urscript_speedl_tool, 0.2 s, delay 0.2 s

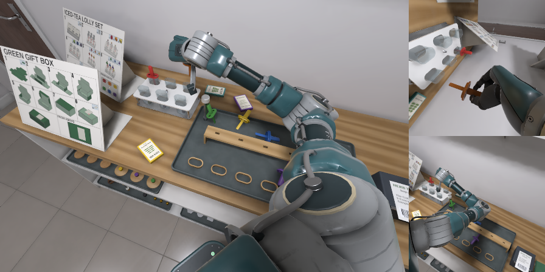R -60 372 613, 26 57 78, -95 1 31, 6, tips 15 30 124, 16 57 126, 7 44 63, -10 43 56, -22 41 51. Base. Head -34 54. Camera 1481, 0 82 58, 100 0 0

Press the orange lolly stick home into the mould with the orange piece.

speedl(in_tool([0.028, 0.188, 0.032, 0.04, -0.15, 0.03]), a=5)
rq_move(255)
set_thumb([0.000, 0.010, -0.005])
set_index([0.001, -0.007, -0.006])
set_middle([0.000, 0.000, 0.000])
set_ring([0.000, 0.000, 0.000])
set_little([0.000, 0.000, 0.000])
set_base([0.000, 0.000, 0.00])
set_head([0.00, 0.00])
